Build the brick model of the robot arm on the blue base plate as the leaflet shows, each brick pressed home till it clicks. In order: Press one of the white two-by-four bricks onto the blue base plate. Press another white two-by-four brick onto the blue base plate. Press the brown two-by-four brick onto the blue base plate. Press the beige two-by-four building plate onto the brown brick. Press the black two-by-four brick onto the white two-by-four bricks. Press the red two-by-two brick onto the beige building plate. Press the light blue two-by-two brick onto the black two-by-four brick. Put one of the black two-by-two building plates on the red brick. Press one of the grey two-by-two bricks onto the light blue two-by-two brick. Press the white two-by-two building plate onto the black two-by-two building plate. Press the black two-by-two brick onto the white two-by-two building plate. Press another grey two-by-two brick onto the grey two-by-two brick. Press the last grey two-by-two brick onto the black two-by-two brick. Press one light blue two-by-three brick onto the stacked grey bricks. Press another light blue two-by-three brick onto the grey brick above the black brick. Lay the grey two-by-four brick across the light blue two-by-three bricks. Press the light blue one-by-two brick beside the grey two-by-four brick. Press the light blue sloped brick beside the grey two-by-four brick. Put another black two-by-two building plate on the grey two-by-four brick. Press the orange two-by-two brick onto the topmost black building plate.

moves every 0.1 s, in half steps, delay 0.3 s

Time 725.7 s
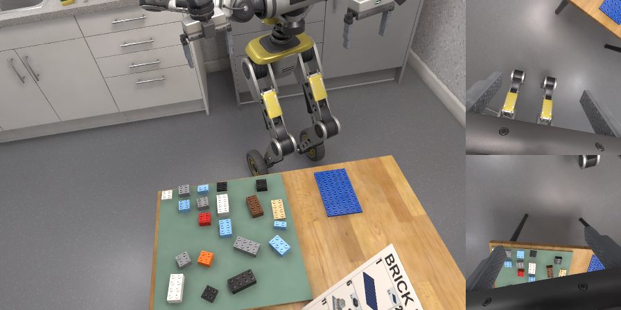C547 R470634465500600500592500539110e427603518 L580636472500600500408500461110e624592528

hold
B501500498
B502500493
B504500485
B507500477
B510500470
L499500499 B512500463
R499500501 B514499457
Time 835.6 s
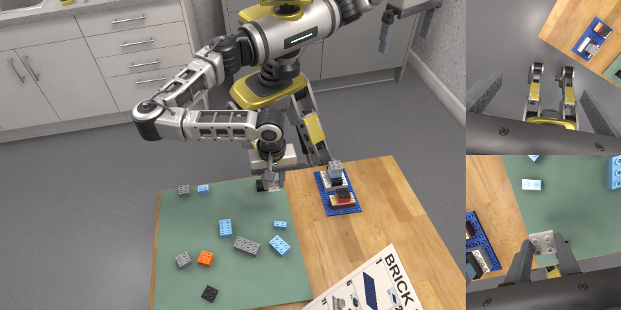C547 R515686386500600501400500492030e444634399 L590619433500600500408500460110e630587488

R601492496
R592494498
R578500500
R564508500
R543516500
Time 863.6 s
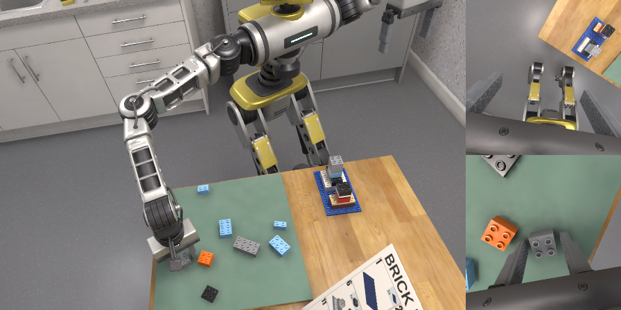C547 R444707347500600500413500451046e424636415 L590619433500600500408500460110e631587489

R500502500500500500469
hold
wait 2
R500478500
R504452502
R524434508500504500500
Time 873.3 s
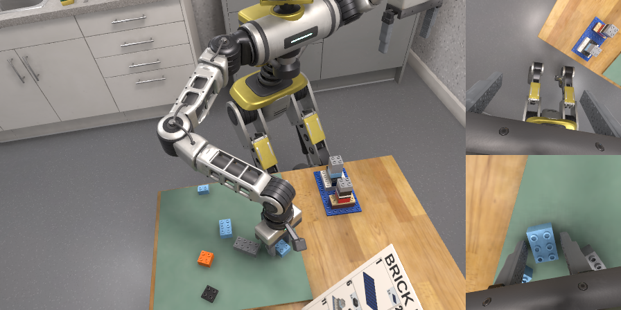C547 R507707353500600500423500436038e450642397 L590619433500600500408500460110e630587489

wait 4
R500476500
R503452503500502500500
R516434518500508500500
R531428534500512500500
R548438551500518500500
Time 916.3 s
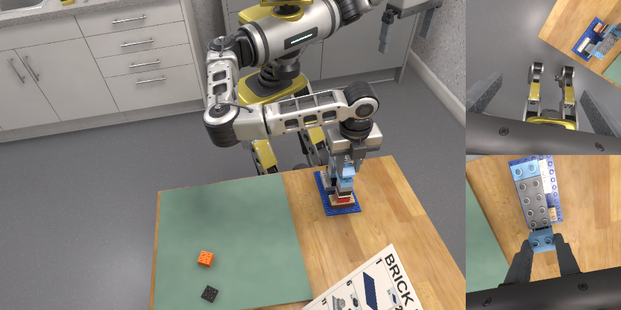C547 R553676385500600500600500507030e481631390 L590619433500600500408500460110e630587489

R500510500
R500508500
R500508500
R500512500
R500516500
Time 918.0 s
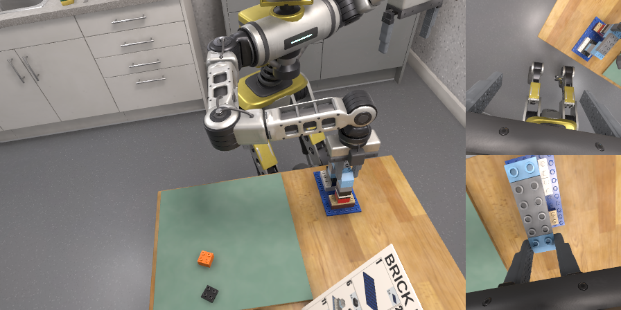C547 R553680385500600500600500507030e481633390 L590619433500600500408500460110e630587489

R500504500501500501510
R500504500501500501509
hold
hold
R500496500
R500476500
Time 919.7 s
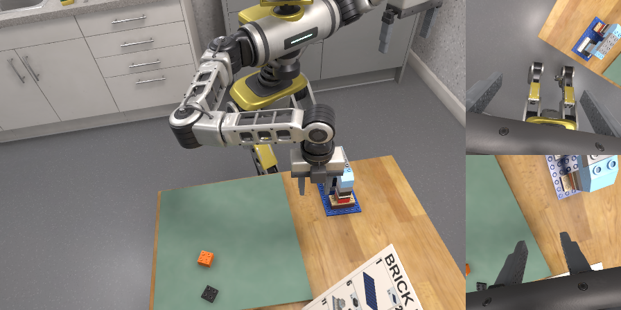C547 R525675367500600501600500492046e457632393 L590619433500600500408500460110e630587489

R417526445500518500500e462498518
R417526445499518501500
R417524445499516501500
R414526445500516500500
R414524445500518500500
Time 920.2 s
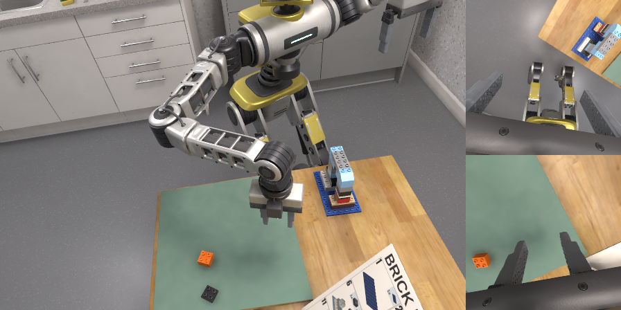C547 R500683351500600500596500473046e445633398 L590619433500600500408500460110e630587489

R417524445500516500500
R418526447499514501500
R419528448499512501500
R426528453499510501500
R440528460500508500500
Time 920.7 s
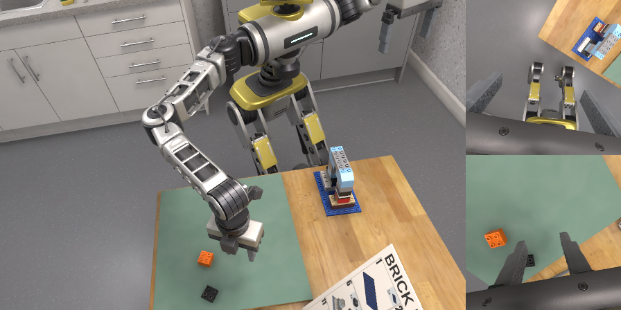C547 R479689337501600501592500460046e443635399 L590619433500600500408500460110e630587489

R459528472500506500500
R478526485
R492514494
R499504499499500501500
hold
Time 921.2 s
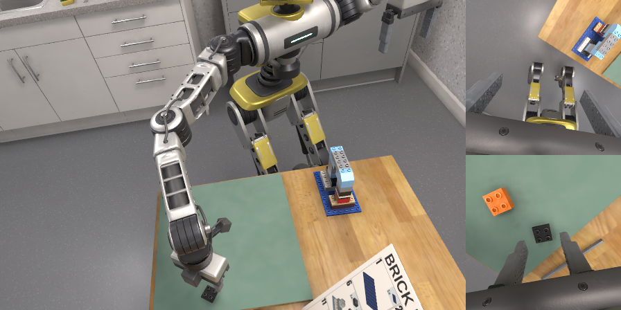C547 R463697326501600501588500453046e449638397 L590619433500600500408500460110e630587489

hold
R500518497
R500536497
R500542500
R500536500
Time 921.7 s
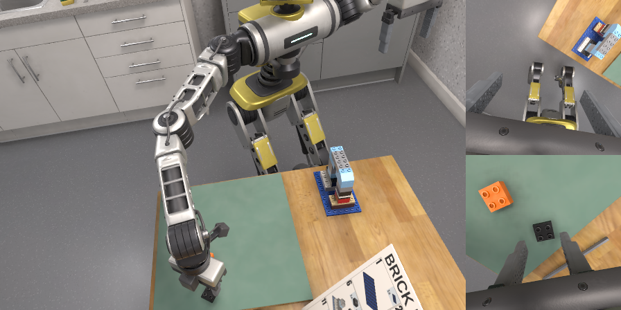C547 R462700326500600500588500453046e449639396 L590619433500600500408500460110e630587489

R501526499
R501518499
R500510500
hold
hold
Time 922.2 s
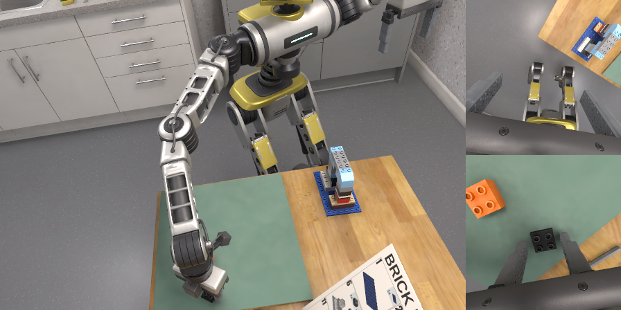C547 R462708326500600500588500453046e452642396 L590619433500600500408500460110e630587489

R500500500500500500460
R500500500500500500460
R500500500500500500465
hold
hold
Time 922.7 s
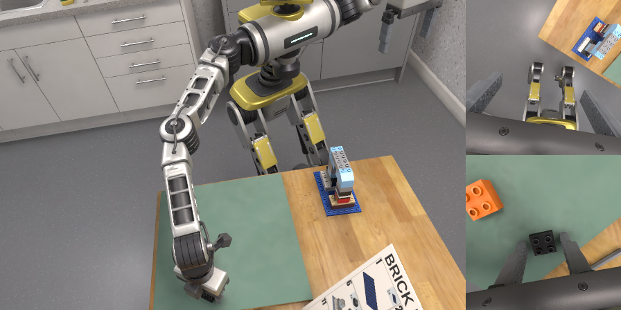C547 R462709326500600500588500453030e452642396 L590619433500600500408500460110e630587489

hold
R500476500
R503450503
R519432515500498500500
R541428531500494500500
R560440546500490500500
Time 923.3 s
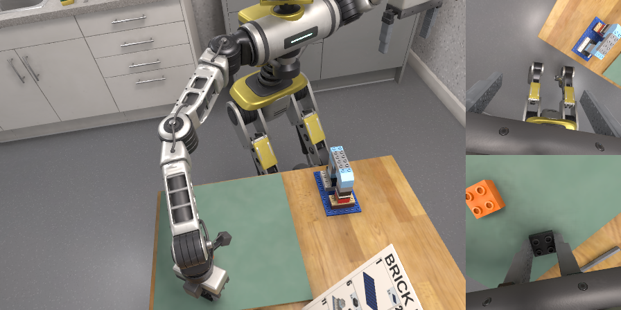C547 R462704326500600500588500453030e450640396 L590619433500600500408500460110e630587489

R572458557501488499500
R579468561501488499500
R580474563501486499500
R581476564501484499500
R581476564503484500500e506488495
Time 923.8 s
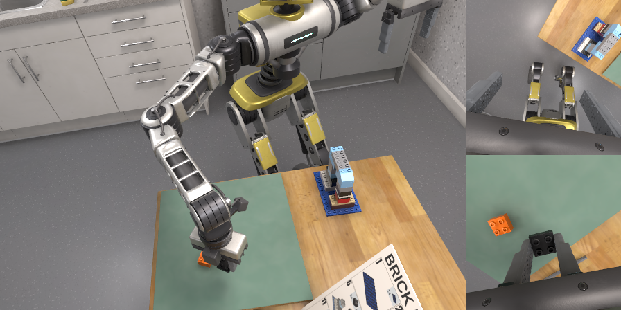C547 R479689339500600499592500461030e441635401 L590619433500600500408500460110e630587489

R583476563503484500500
R583476563501484499500
R581476561500484500500
R580476563500482500500
R583476563501482499500
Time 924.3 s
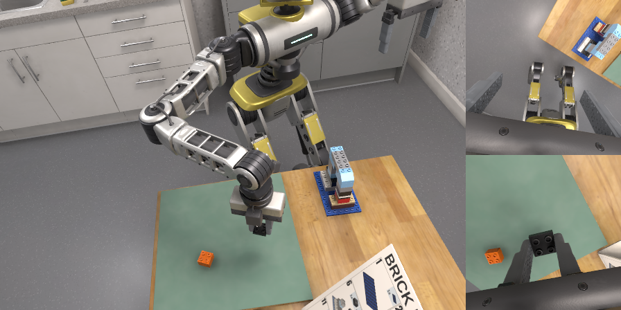C547 R501682356500600500597500475030e443633399 L590619433500600500408500460110e630588488

R583476563501484499500
R580474563500484500500
R580474563500484500500
R580476563501486499500
R581476561501486499500
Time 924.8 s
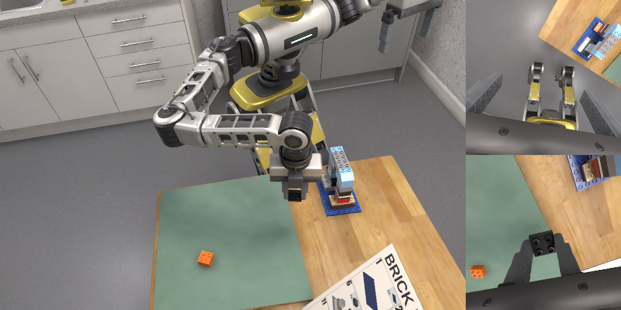C547 R523675374500600500600500491030e454632394 L590619433500600500408500460110e630587488

R577478560500488500500
R572482557500490500500
R562490549501492499500
R550496538501494499500e548492497
R534508526500496500500e531494499
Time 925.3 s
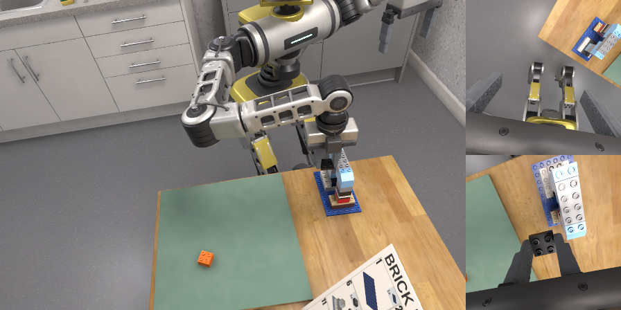C547 R544669391499600500600501503030e473629390 L590619433500600500408500460110e630587488

R519516515500496500500
R508516506
R503512500
R500508500
R500506500
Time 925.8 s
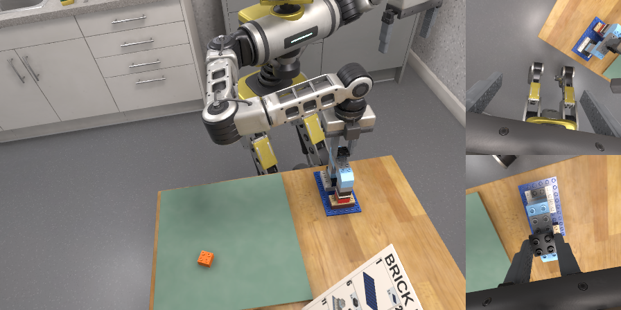C547 R552671397500600500600500508030e481629390 L590619433500600500408500460110e630587489

hold
hold
hold
R499508501500502500500
R499514501
R500514500
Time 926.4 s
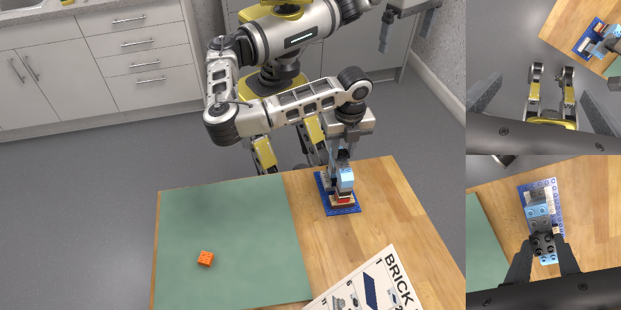C547 R552673397500600500600500508030e481630390 L590619433500600500408500460110e630587489

R500510500
R500508500
R500508500
R500512500
R500514500
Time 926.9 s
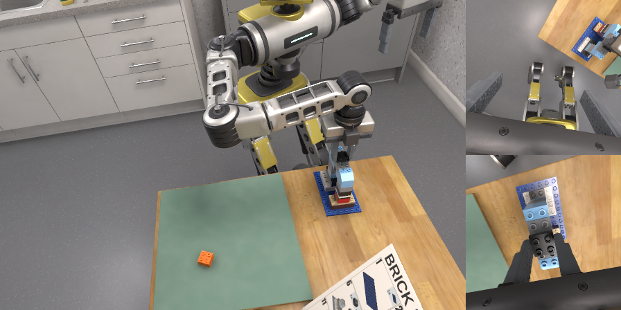C547 R552676397500600500600500507030e481631390 L590619433500600500408500460110e630587489

R500516500
R500518500
hold
hold
R499510501
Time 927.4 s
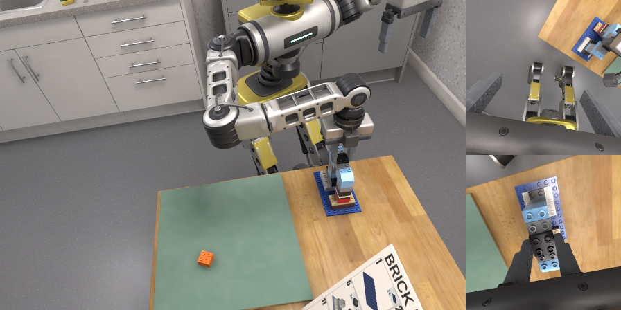C547 R552677397500600500600500507030e481632390 L590619433500600500408500460110e630587489

R499504501
R499498501
R500494500
hold
hold
hold
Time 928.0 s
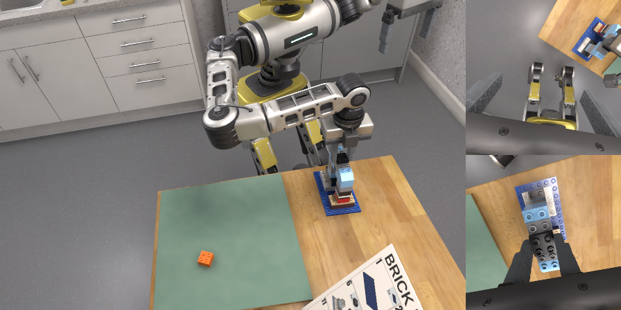C547 R552677397500600500600500507030e481632390 L590619433500600500408500460110e630587489

R500502500
R500504500500500500510
R499504501500500500508
hold
hold
R500496500
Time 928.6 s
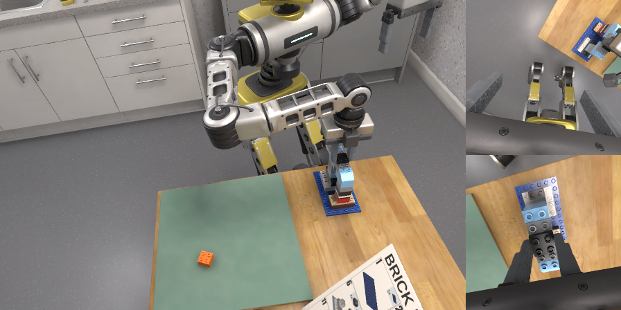C547 R552677397500600500600500507038e481632390 L590619433500600500408500460110e630587489

R497474497500502500500
R488454492
R455462476500504500500
R423482461500508500507
R407504452500510500500
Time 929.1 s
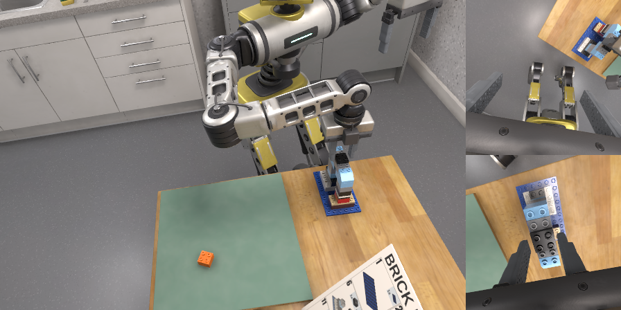C547 R550671396500600500600500506038e480629390 L590619433500600500408500460110e630587489

R405520450500510500500
R405528450500510500500
R405530450500512500500
R408530451501512501500
R408528451501512501500
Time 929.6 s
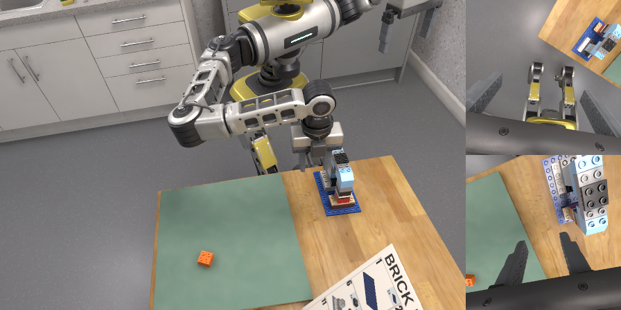C547 R527673384500600500600500497045e456631393 L590619433500600500408500460110e630587489

R405530450499514501500
R405530450499514501500
R407530452500514500500
R408528451500514500500
R405528450499512501500
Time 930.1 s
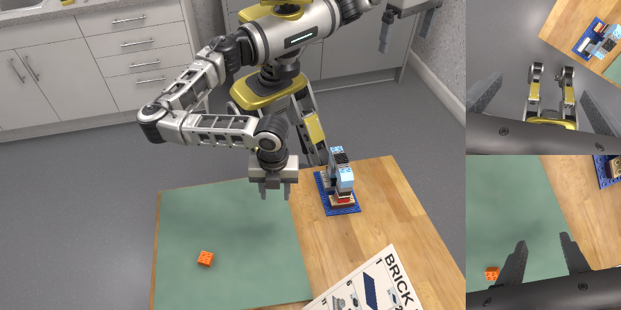C547 R501681370500600500599500485045e437634403 L590619433500600500408500460110e630587489

R405528450499512501500
R407530452500512500500
R409530452500510500500
R416530457499508501500
R429532462499506501500
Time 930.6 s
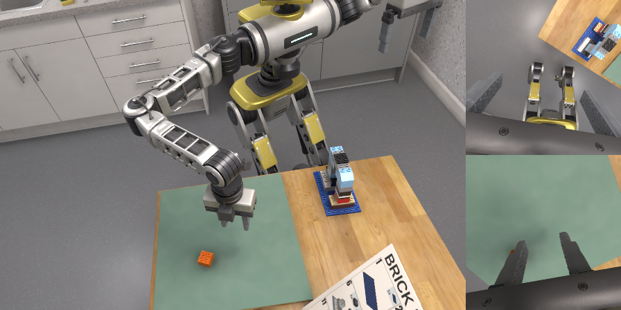C547 R476689356500600500596500473045e428634411 L590619433500600500408500460110e630587489

R451532474499504501500
R473526484500504500500e500498500
R489514494
R499504499
hold
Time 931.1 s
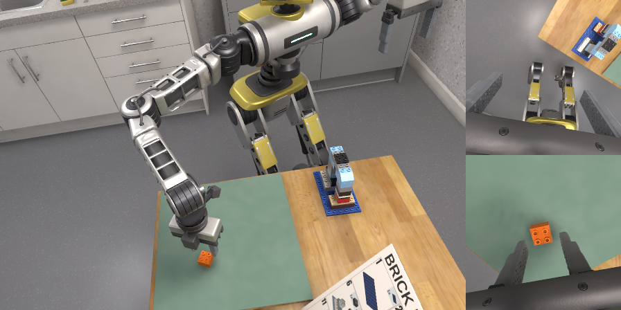C547 R459698348500600500595500468045e427635412 L590619433500600500408500460110e630587489

hold
R500512500
R500524500499498501500
R500532500
R501534501
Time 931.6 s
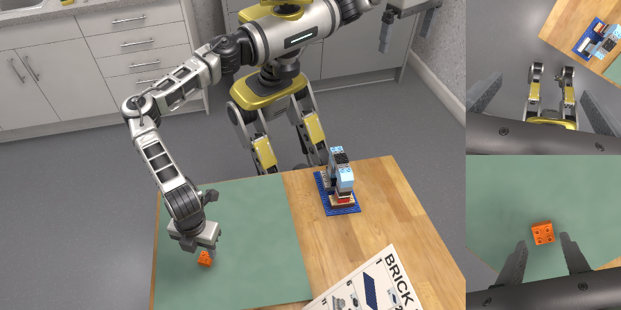C547 R459700347500600500595500467045e427635412 L590619433500600500408500460110e630587489

R500528500
R500518500
R500508500
hold
hold
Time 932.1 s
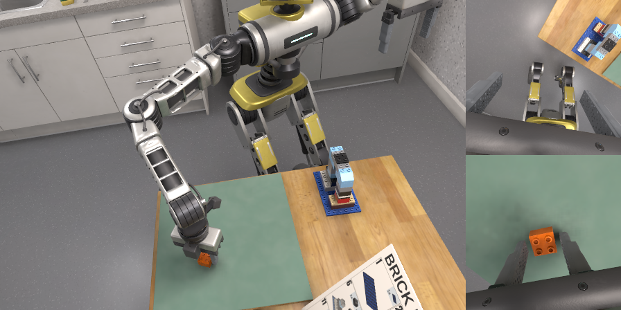C547 R459707348500600500595500468045e428637411 L590619433500600500408500460110e630587489

R500500500500500500460
R500502500500500500460
R500502500500500500469
hold
hold
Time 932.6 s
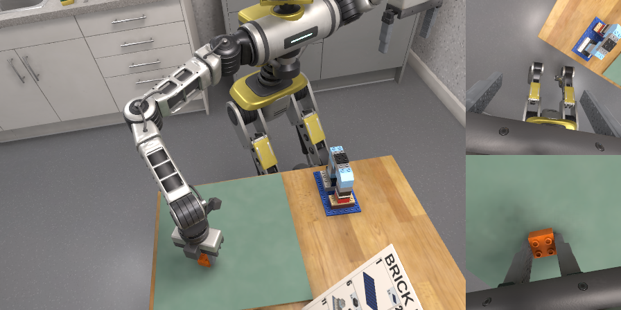C547 R459707348500600500595500468030e428637411 L590619433500600500408500460110e630587489

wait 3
R504478502
R511454506501498499500
R536438519500496500500
R560440532500494500500
R577448539501492501500
R584458543503490500500
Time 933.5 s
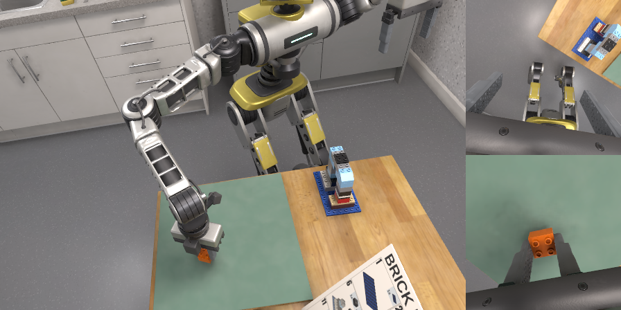C547 R462699350500600500595500470030e427635412 L590619433500600500408500460110e630587489

R589466546501490499500
R589468546500490500500
R589468546500488500500e527490473
R588468545501488499500e536490471
R588468545501488499500
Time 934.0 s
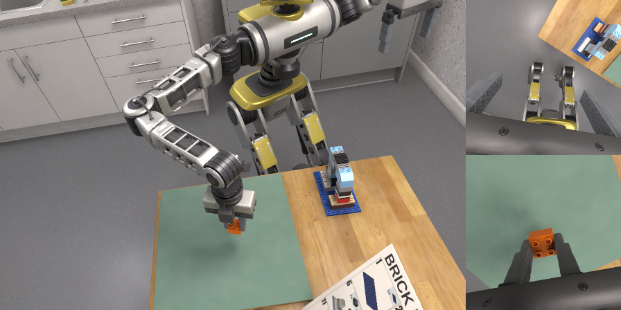C547 R485687362499600500598500478030e430634408 L590619433500600500408500460110e630587489

R588470548501486499500
R588470548500486500500
R589468546500488500500
R589468546500488500500
R588468545501488499500e571486466
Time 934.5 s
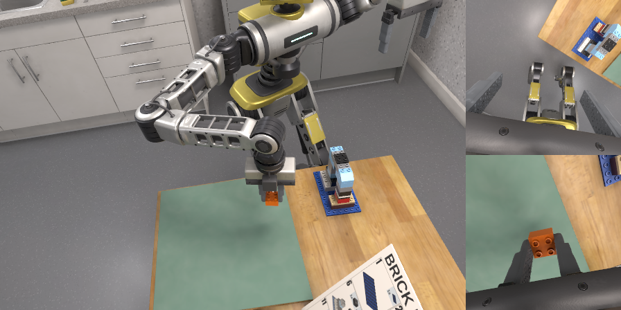C547 R509679375500600500600500490030e442633400 L590619433500600500408500460110e631587489

R588468545501488499500e577484472
R587468546500490500500e581480476
R585470545499492499500
R580476542501492499500
R569484535501492499500
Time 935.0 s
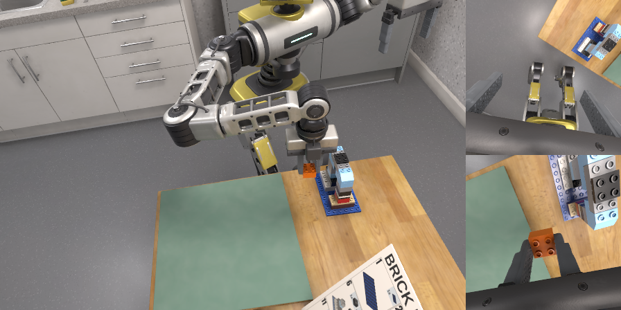C547 R533670388499600500600501501030e463629391 L590619433500600500408500460110e630587489

R555492529
R539504519499498499500
R523514511
R510516505500498500500
R501512501
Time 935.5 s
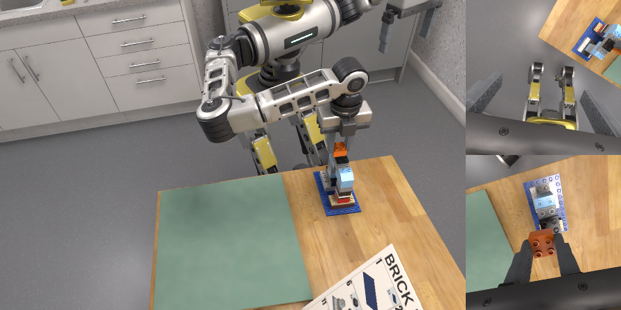C547 R550666397500600500600500506030e480627390 L590619433500600500408500460110e630587488

R500508500
R499506499
hold
R500502500
hold
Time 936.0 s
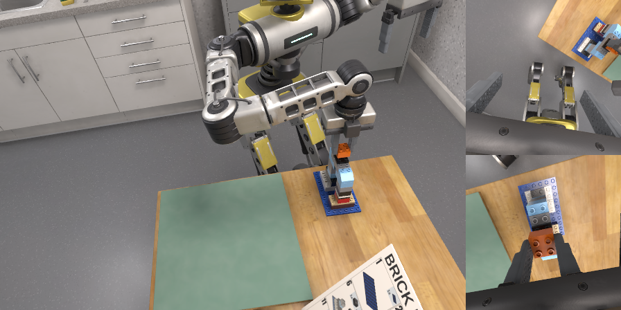C547 R552669397500600500600500507030e481628390 L590619433500600500408500460110e630587489

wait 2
R500506500
R500512500
R500512500
R500510500
R500508500
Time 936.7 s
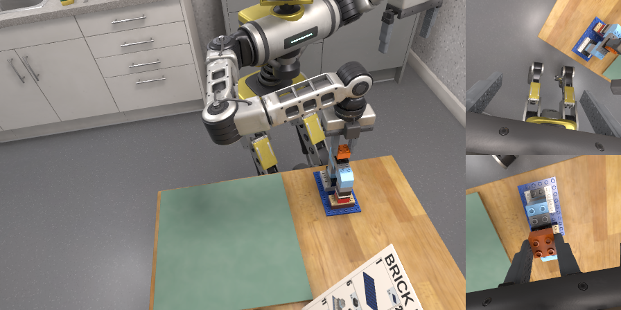C547 R552671397500600500600500507030e481629390 L590619433500600500408500460110e630587489

R500508500
R500512500
R500516500
R500518500
R500518500
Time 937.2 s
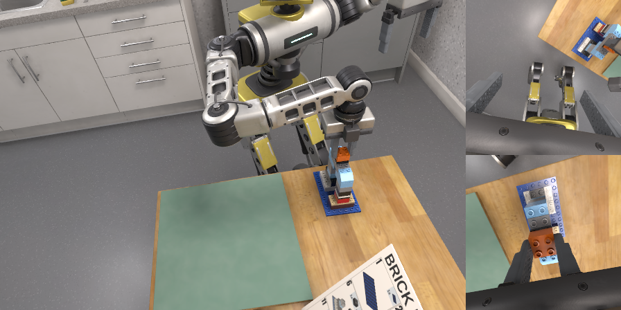C547 R552673397500600500600500507030e481630390 L590619433500600500408500460110e630587489

R500516500
hold
R500510500
R500504500
R500500500
R500496500
hold
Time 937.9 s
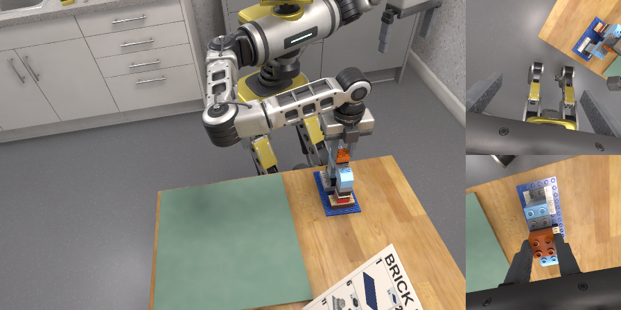C547 R552673397500600500600500507030e481630390 L590619433500600500408500460110e630587489

hold
hold
R500500500
R500502500500500500510
R500502500500500500509
hold
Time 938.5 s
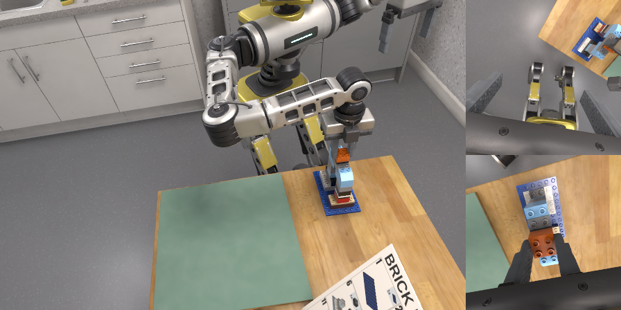C547 R552673397500600500600500507030e481630390 L590619433500600500408500460110e630587489

R500502500
R500498500
R500476500
R496452504500498500500
R476442524500490500500e479452503
R452444545500482500538e460446506
R436458560500478500500
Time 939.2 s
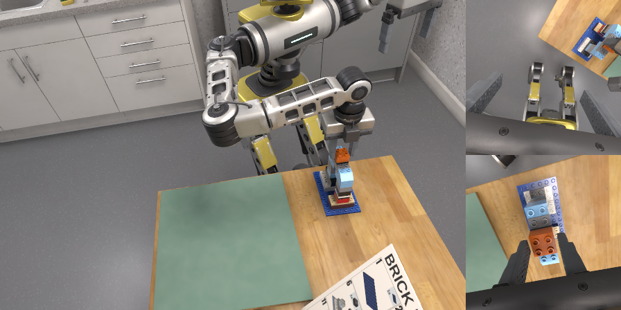C547 R552670397500600500600500507039e481628390 L590619433500600500408500460110e630587489

R431476567500476500500
R433486563501476501500
R440490556501482501500
R455494543501488501500
R470498529501494501500
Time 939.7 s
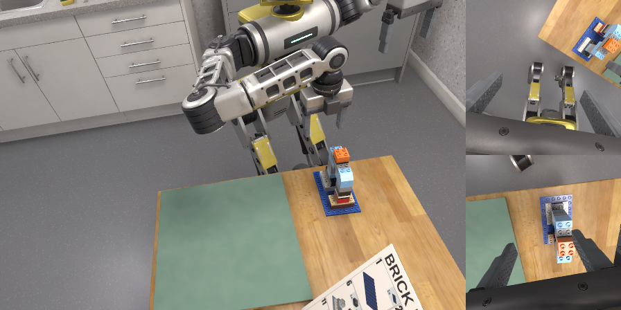C547 R537659411501600499597500525077e468620391 L590619433500600500408500460110e630587489

R485498513
R496500504
hold
R500502500500498500500
R500500500
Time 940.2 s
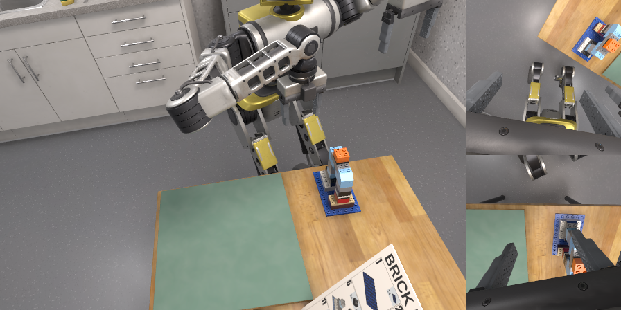C547 R528657419500600500594500533077e463620392 L590619433500600500408500460110e630587489

hold
hold
hold
hold
hold
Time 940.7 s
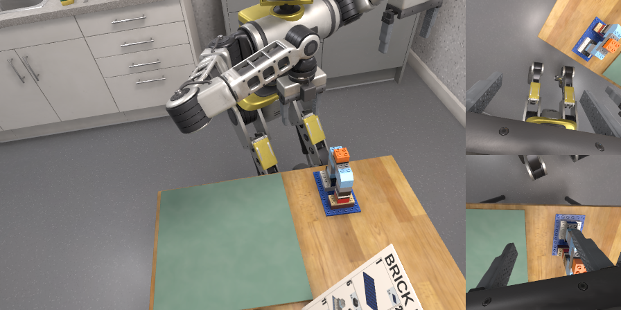C547 R528657419500600500594500534077e463620392 L590619433500600500408500460110e630587489

hold
hold
hold
hold
hold
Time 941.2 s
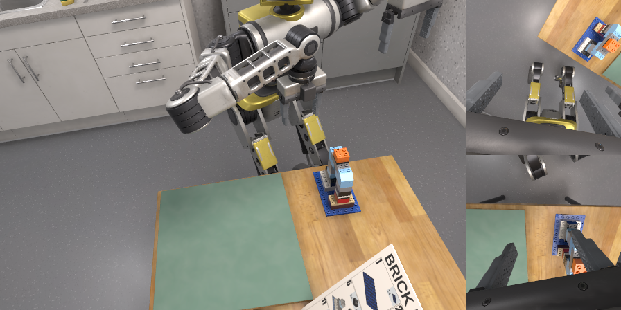C547 R528657419500600500594500534077e463620392 L590619433500600500408500460110e630587489

done
